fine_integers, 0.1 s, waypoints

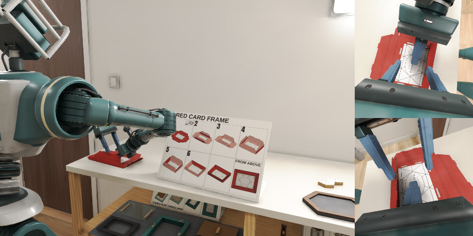R 489 27 817, 2 78 -63, 100 -2 1, 0. L 490 52 860, 4 -45 -89, -100 -1 -3, 66. Base. Camera -461 -854 1287, 85 48 -21, 50 -87 1
48858,2737,81680,-17081,-16785,-8311,0,48951,5170,86032,19845,-19723,5017,6591,0,0,0

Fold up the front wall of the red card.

48595,2539,80462,-17202,-16933,-8038,0,50743,5430,88934,19889,-19801,4917,6581,42,-39,-5
